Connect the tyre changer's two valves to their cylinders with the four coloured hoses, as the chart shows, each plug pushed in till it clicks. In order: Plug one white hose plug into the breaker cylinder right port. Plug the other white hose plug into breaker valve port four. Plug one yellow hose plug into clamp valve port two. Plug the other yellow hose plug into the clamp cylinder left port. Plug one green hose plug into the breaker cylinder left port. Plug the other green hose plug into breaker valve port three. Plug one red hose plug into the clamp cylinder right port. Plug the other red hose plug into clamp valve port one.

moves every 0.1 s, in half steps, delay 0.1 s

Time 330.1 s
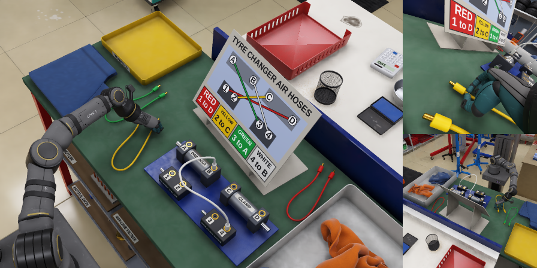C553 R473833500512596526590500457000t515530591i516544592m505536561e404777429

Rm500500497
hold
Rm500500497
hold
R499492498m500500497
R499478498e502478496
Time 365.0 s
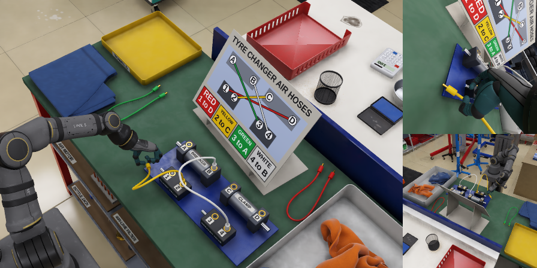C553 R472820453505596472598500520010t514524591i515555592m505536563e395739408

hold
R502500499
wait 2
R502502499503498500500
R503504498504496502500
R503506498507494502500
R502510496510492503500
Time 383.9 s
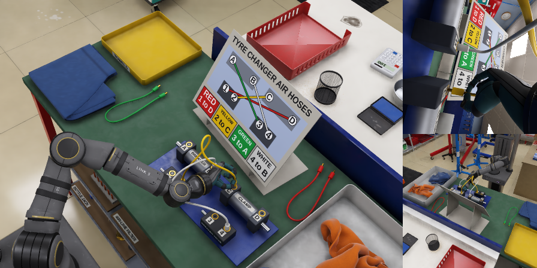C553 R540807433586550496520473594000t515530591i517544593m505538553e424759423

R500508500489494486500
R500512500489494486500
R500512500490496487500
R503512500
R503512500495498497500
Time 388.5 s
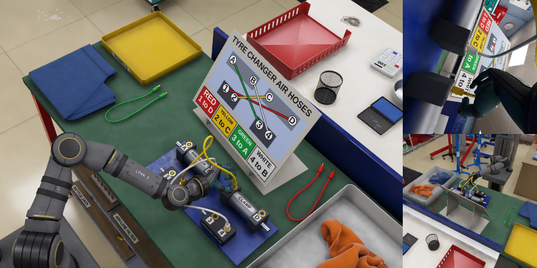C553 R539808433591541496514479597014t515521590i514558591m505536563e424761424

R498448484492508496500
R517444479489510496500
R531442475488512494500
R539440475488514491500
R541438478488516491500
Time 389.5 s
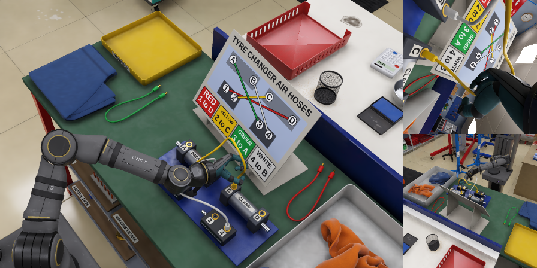C553 R546787427592531476529490595014t515521590i514558591m505536563e421754422

R514424492494506499500
R510420490m500501500
R507418489497502502500
R504414486
R501428489
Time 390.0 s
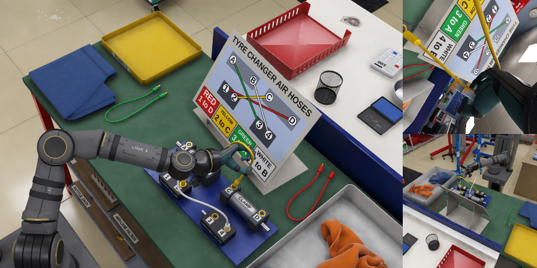C553 R549772426591528470533494594014t515521590i514558591m505537562e421743414

R503444490500502503500
R501464494
hold
hold
Ri500499500m500499500
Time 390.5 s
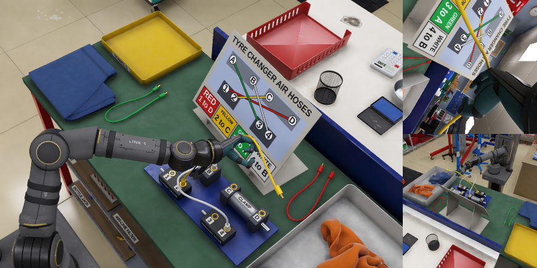C553 R549763424591529469534495594015t515521590i514558591m505537562e421737409

hold
hold
hold
hold
hold
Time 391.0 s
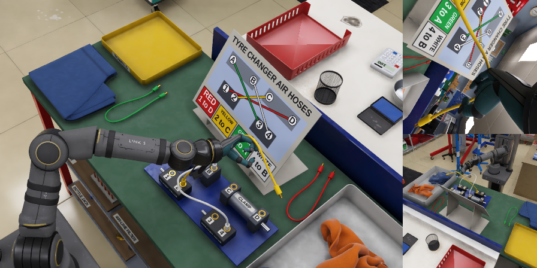C553 R549763424591529469534495594014t515521590i514557591m505536562e421737409

hold
hold
hold
Ri500501501
hold
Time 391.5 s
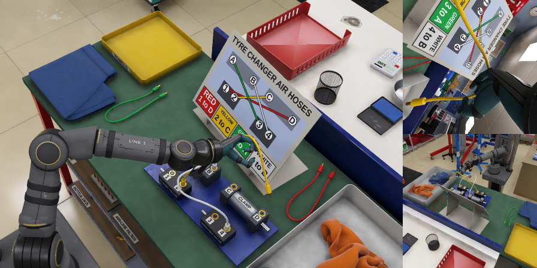C553 R549763424591529469534495594014t515521590i514557591m505536562e421737409

Rm500501500
hold
hold
hold
Ri500500499
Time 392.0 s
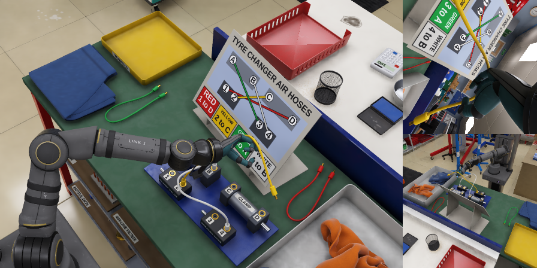C553 R549763424591529469534495594014t515521590i514558592m505537562e421737409

hold
Ri499499499
Rm500499501
hold
hold
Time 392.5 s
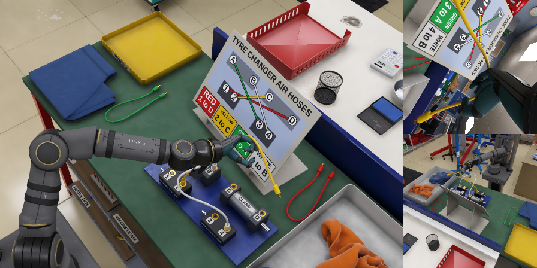C553 R549763424591529469534495594014t515521590i514558591m505537563e421737409

hold
Rm501500499
hold
hold
hold
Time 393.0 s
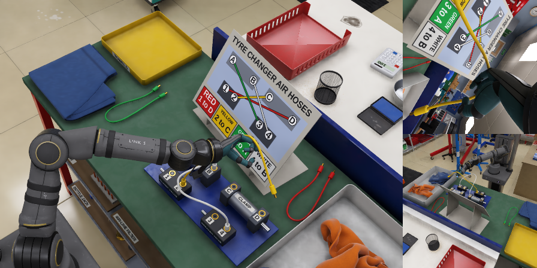C553 R549763424591529469534495594014t515521590i514557591m506536563e421737409

Ri499500500
Rm499501500
hold
Ri499501500
hold
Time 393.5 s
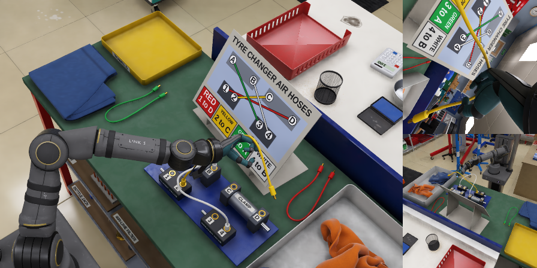C553 R549763424591529469534495594014t515521590i514558591m505537562e421737409

hold
hold
hold
Rm500499500
Ri500499500
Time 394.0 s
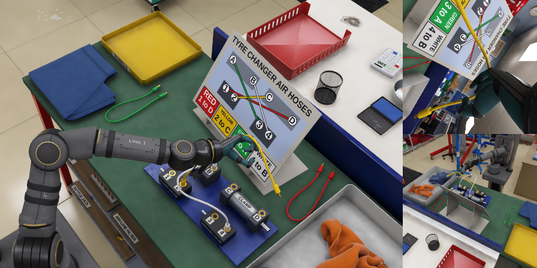C553 R549763424591529469534495594015t515521590i514558591m505537562e421737409

Rm501499500
Rm501500500
hold
hold
hold
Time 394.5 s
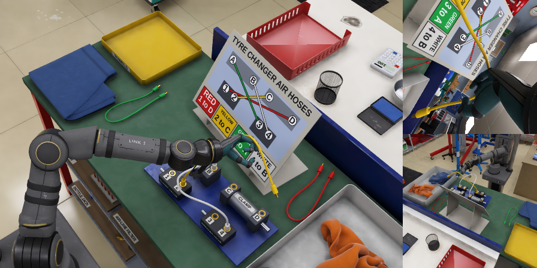C553 R549763424591529469534495594014t515521590i514557591m506536562e421737409

hold
hold
hold
Ri499500501
Rm499501500
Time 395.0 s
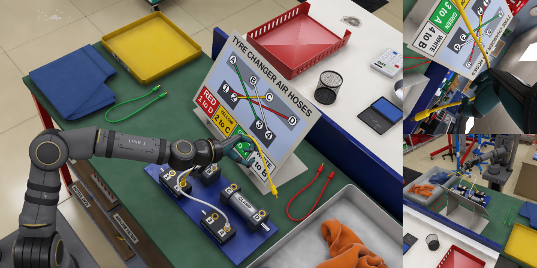C553 R549763424591529469534495594014t515521590i514557591m506536562e421737409

hold
Ri500500499
Ri500500499
hold
hold
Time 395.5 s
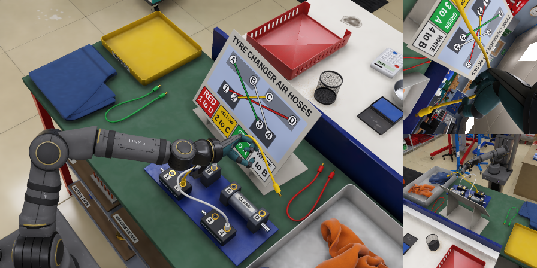C553 R549763424591529469534495594014t515521590i514558592m505537562e421737409

Rm501499501
hold
hold
hold
Rm500500499
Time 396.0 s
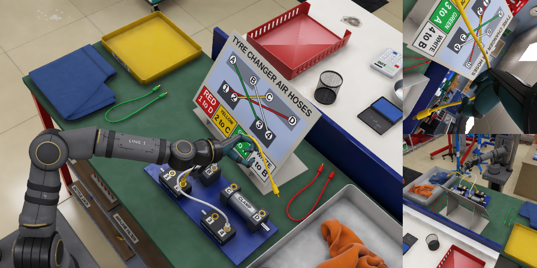C553 R549763424591529469534495594014t515521590i514558592m505536563e421737409

hold
hold
hold
hold
hold
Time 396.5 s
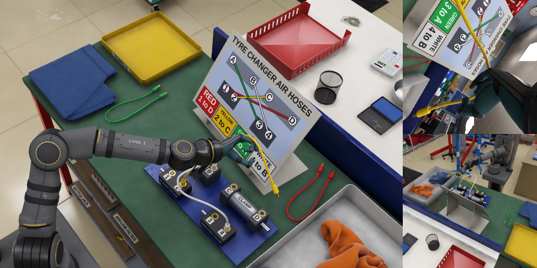C553 R549763424591529469534495594014t515521590i514558592m505536562e421737409

hold
Rm500501500
hold
hold
hold
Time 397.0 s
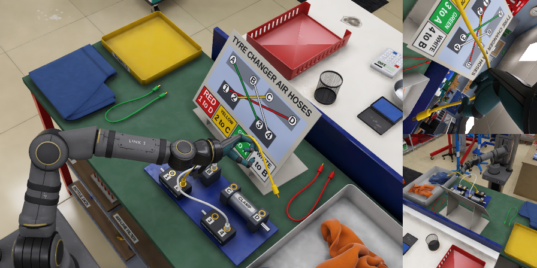C553 R549763424591529469534495594014t515521590i514558592m505537562e421737409

hold
hold
Rm500499500
hold
hold
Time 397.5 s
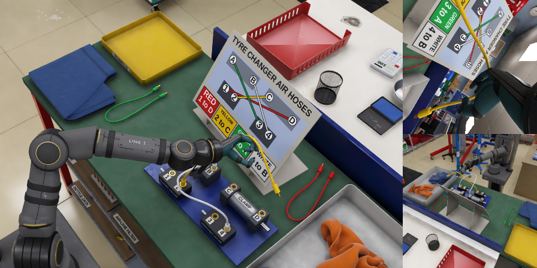C553 R549763424591529469534495594014t515521590i514558592m505537562e421737409

hold
hold
hold
hold
hold
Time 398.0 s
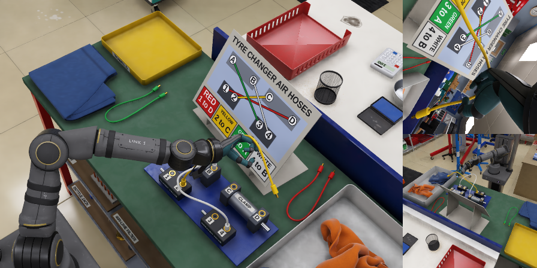C553 R549763424591529469534495594014t515521590i514558592m505536562e421737409

hold
hold
Rm500501500
hold
hold
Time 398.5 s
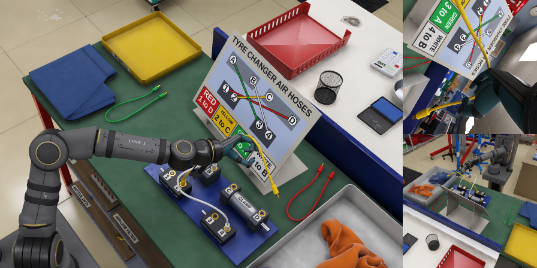C553 R549763424591529469534495594014t515521590i514558592m505537562e421737409

hold
hold
hold
hold
hold
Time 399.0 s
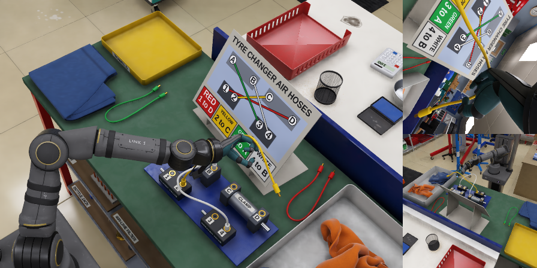C553 R549763424591529469534495594014t515521590i514558592m505537562e421737409

Rm500499500
hold
hold
R502506499t500498500i500502500m500500501
R504514499499502498500t499496500i499505500
